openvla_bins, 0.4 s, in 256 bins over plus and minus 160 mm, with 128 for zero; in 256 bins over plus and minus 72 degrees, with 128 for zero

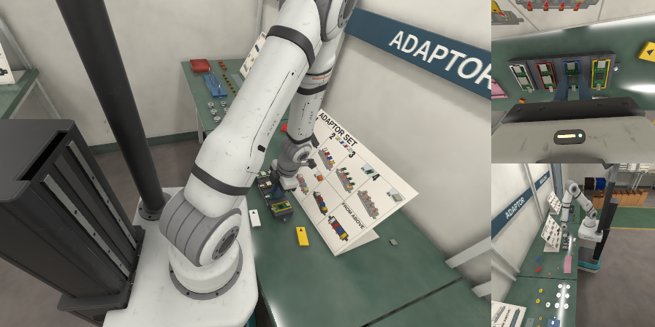R 111 104 803, -16 67 72, 32 73 -61, 18. Base. Camera 1480, 7 -71 -70

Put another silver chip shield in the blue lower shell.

125 128 130 128 128 128 0 128 128 128
